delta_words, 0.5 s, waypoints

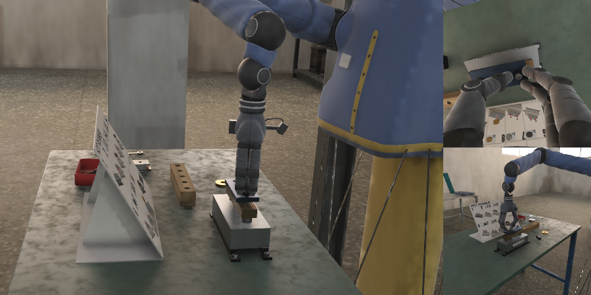R 84 448 1211, 0 100 0, -7 0 -100, 16, tips 0 -20 177, 15 19 178, -15 18 178. Base. Camera 604, 2 29 96, 100 -5 0

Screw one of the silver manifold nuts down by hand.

R left 2 near 1 ccw 58 close 1t500500500i500499500m500500500 B500500500
